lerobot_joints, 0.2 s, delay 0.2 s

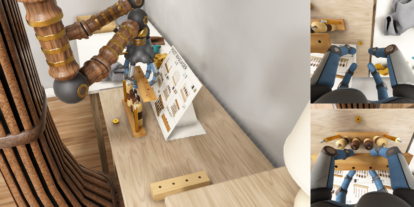R joints -27 1 -16 110 0 -110 -1, 412 72 203, 1 0 -100, 71 71 1, 76, tips 0 -48 178, 47 -2 178, -2 47 178, -48 2 178. L joints -32 -9 39 120 6 -112 -50, 459 322 213, 0 0 -100, -71 71 0, 59, tips 0 39 179, 39 1 179, 0 -39 179, -39 0 179. Torso joints 626. Base. Camera 176 -1028 836, 22 80 -56, 96 -27 -2
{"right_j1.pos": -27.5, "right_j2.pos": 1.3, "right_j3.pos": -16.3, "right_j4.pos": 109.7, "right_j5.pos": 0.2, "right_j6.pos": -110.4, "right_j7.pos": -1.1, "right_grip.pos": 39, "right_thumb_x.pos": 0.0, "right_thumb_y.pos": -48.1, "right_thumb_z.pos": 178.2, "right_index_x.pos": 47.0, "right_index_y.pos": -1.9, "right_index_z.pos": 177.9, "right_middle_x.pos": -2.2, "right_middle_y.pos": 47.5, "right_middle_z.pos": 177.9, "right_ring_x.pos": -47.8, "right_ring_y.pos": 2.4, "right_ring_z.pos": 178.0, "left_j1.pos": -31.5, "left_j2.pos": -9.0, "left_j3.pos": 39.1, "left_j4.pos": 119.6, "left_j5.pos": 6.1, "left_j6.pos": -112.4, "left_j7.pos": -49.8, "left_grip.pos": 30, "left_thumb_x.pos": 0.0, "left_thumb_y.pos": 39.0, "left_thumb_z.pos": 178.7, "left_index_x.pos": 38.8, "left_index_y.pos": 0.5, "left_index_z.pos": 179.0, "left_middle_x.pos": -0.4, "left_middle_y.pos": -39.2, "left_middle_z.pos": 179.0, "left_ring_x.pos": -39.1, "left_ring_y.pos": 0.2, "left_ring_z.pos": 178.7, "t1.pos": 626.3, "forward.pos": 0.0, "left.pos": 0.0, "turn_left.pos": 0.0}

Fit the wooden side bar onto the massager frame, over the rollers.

{"right_j1.pos": -28.9, "right_j2.pos": -2.8, "right_j3.pos": -17.8, "right_j4.pos": 113.4, "right_j5.pos": -1.1, "right_j6.pos": -110.3, "right_j7.pos": 1.3, "right_grip.pos": 31, "right_thumb_x.pos": -1.0, "right_thumb_y.pos": -37.2, "right_thumb_z.pos": 174.4, "right_index_x.pos": 33.8, "right_index_y.pos": 9.2, "right_index_z.pos": 173.8, "right_middle_x.pos": 9.5, "right_middle_y.pos": 33.4, "right_middle_z.pos": 172.8, "right_ring_x.pos": -32.8, "right_ring_y.pos": -9.3, "right_ring_z.pos": 172.9, "left_j1.pos": -31.5, "left_j2.pos": -8.9, "left_j3.pos": 39.1, "left_j4.pos": 119.5, "left_j5.pos": 6.1, "left_j6.pos": -112.4, "left_j7.pos": -49.8, "left_grip.pos": 30, "left_thumb_x.pos": 0.0, "left_thumb_y.pos": 38.8, "left_thumb_z.pos": 178.6, "left_index_x.pos": 38.9, "left_index_y.pos": 0.5, "left_index_z.pos": 179.0, "left_middle_x.pos": -0.4, "left_middle_y.pos": -39.4, "left_middle_z.pos": 179.0, "left_ring_x.pos": -39.2, "left_ring_y.pos": 0.3, "left_ring_z.pos": 178.7, "t1.pos": 626.4, "forward.pos": -0.1, "left.pos": 0.0, "turn_left.pos": 0.0}
